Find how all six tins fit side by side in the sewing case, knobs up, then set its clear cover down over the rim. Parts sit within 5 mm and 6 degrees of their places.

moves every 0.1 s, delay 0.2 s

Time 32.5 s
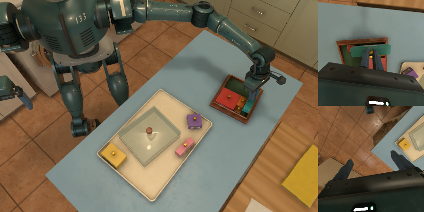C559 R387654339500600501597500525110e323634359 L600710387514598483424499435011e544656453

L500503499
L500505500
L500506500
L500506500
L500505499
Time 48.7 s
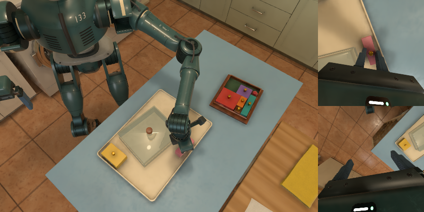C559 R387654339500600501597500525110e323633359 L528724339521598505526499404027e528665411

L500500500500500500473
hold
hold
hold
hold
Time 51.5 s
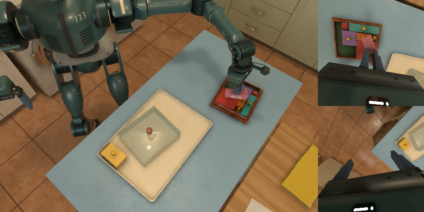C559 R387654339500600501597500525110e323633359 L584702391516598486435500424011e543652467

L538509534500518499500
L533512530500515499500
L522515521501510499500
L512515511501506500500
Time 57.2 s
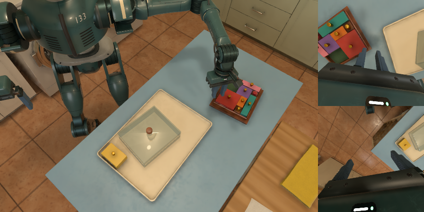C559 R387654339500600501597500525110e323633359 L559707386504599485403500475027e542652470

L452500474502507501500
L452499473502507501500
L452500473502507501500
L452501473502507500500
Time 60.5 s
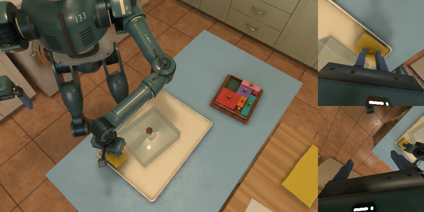C559 R387654339500600501597500525110e323633359 L453723330500600499403500526027e503665389

hold
L500500500500500500473
hold
hold
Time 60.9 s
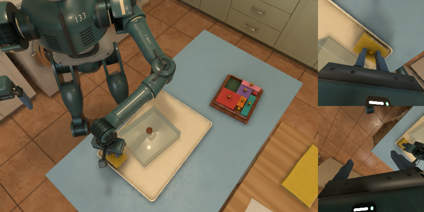C559 R387654339500600501597500525110e323633359 L454725330500600499403500526027e503666389

hold
hold
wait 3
L500491500
L500480500
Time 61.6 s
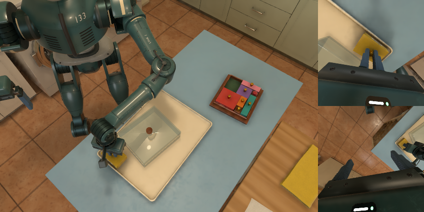C559 R387654339500600501597500525110e323633359 L454725330500600499403500526011e503666389

L501467500
L504460503501501500500
L515462511501503500500
L528470519500506500500
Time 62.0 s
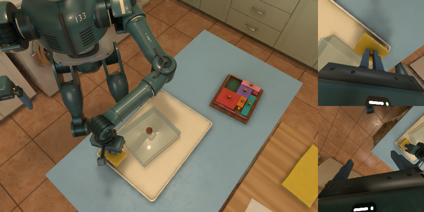C559 R387654339500600501597500525110e323633359 L454717330500600499403500526011e504663388

L538479525500509500500e536487525
L543486528500512500500
L545493529501514500500
L546497530501515500500
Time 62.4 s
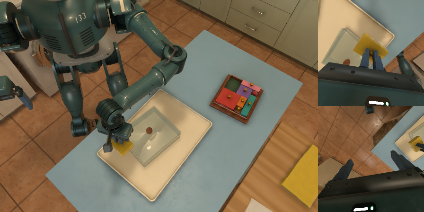C559 R388654339500600501597500525110e323633359 L464704337500600499406500534011e514656395

L547500530501515500500
L547501530501515500500
L546500530501515500500
L546499529500515500500
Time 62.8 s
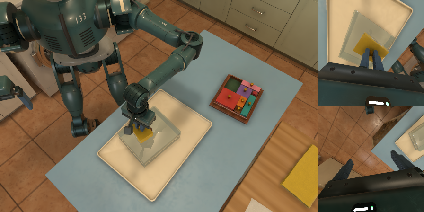C559 R387654339500600501597500525110e323633359 L483702350499600499415500553011e529655411

L546499529500515499500
L546500530500515499500
L546500530500515500500
L545500530501515500500e509494544
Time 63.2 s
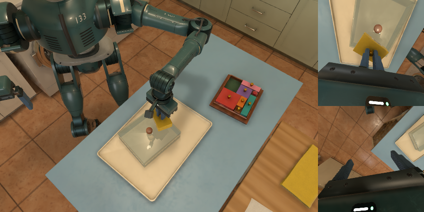C559 R388654339500600501597500525110e323633359 L503702363499600499429500570011e539655429

L545500530501514500500
L545500530500514500500
L545500530500515500500
L546499530500515499500
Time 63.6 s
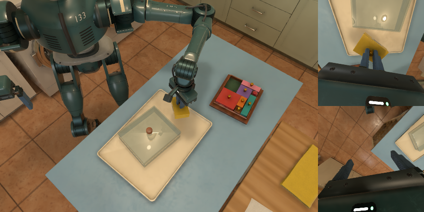C559 R388654339500600501597500525110e322632359 L522702376499600500446500584011e543653448

L546499530500515499500
L545500530500515500500
L545500530501515500500
L546500530500515500500
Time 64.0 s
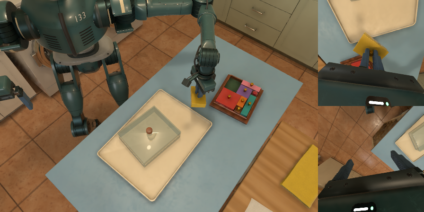C559 R387654339500600501597500525110e322632359 L542702389499600499465500594011e543652464

L546500531500515500500
L546501531500515499500
L546502530500515499500e497502511
L545504529500515499500
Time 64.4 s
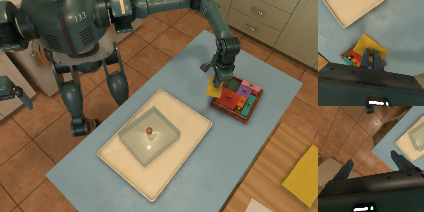C559 R387654339500600501597500525110e322632359 L562702402498600500486500599011e542650473

L541508527501513500500
L534512523501511500500
L523515515500508499500
L512515508500505499500
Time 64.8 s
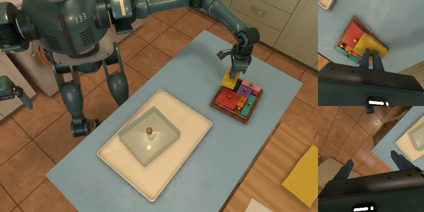C559 R388654339500600501597500525110e323633359 L581704414499600500507500600011e541651476

L505511503
L501507500
hold
L500501500
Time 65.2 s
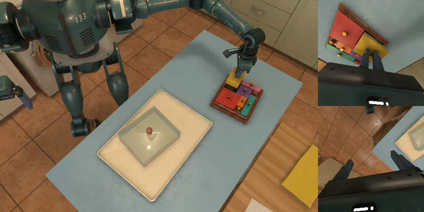C559 R388654339500600501597500525110e323633359 L588710419499600500515500599011e541651476

hold
hold
hold
L500502500
L500504500
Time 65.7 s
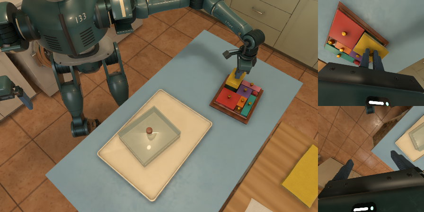C559 R388654339500600501597500525110e323633359 L588711419499600500515500599011e541651476

L500505500
L500505500
L500505500
L500505500
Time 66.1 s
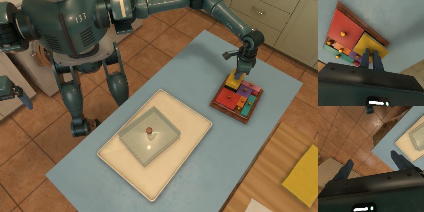C559 R388654339500600501597500525110e323633359 L588712419499600500515500599011e541651475

L500506500
L500506500
L499505500500499500500
L499505500
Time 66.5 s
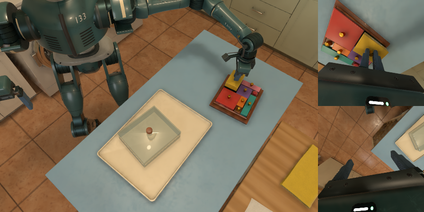C559 R387654339500600501597500525110e323633359 L588715419499600500515500599011e541651475

L500505499
L501505499
L501505498
L500506499
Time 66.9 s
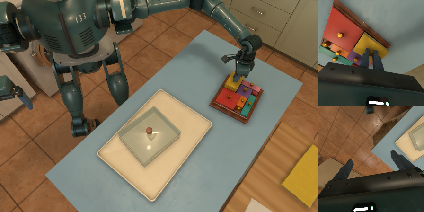C559 R387654339500600501597500525110e323633359 L588717419499600500514500599011e541651475

L500506499
L500505500
L500505501
L500505501
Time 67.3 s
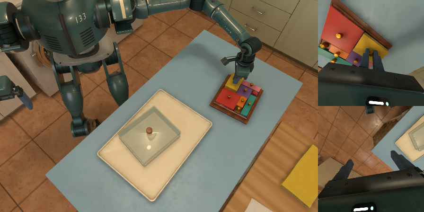C559 R388654339500600501597500525110e323633359 L588720418499600500514500599011e541652474

L500505501
L500506500
L500505500
L500503500
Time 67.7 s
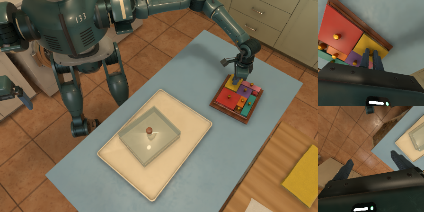C559 R388654339500600501597500525110e323633359 L588722418499600500514500599011e541652474

L500501500
hold
L500501500
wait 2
L500501500500500500514
L500501500500500500510
hold
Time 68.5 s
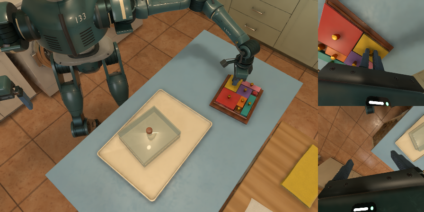C559 R387654339500600501597500525110e323633359 L588723418499600500514500599011e542652473

hold
L500497500
L500489500
L499478500
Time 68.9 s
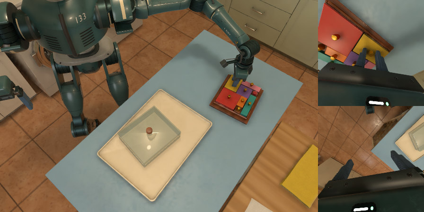C559 R387654339500600501597500525110e323633359 L588723418499600500514500599025e542652473

L496467498500500500507
L490462494500501500520
L478466485
L467474478
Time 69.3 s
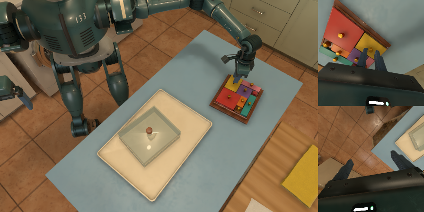C559 R388654339500600501597500525110e323633359 L587715418499600500514500599022e541651475

L459482472500501500500
L456489470500502500500
L455495469
L455499469501502501500
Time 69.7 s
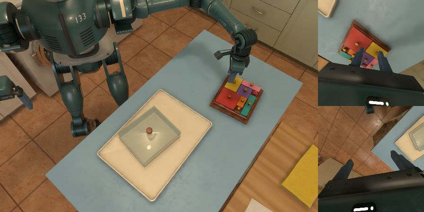C559 R387654339500600501597500525110e323633359 L574703410500600500515500599041e541650476

L455500469
L454500469500502501500
L454500470
L455500470499502500500
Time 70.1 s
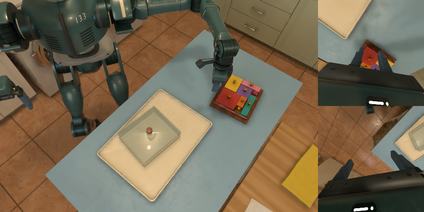C559 R388654339500600501597500525110e323633359 L555701397500600501518499598041e542652469

L455500469e503505468
L454500468500502501500e501504463
L454500468
L455501469500502500500
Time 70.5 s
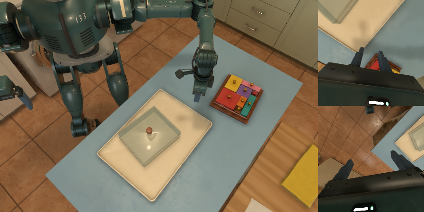C559 R388654339500600501597500525110e323633359 L536701384500600500520500598041e544655458

L455501470
L455501470500502500500
L455502470
L456504470500501501500
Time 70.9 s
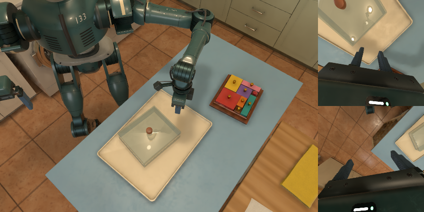C559 R388654339500600501597500525110e323633359 L516702371500600501523499597041e542657440

L457507471500502501500
L462511474
L472515481499501500500
L483516489
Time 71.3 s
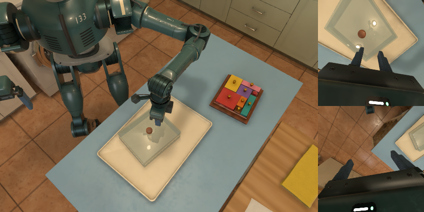C559 R387654339500600501597500525110e323633359 L497703358499600501525499597041e535660421

L492512495
L498508499
L500504500
L500502500
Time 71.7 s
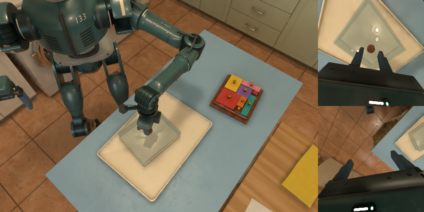C559 R388654339500600501597500525110e323633359 L489709353499600500526500597041e531663414

L500501500
hold
hold
L500504500
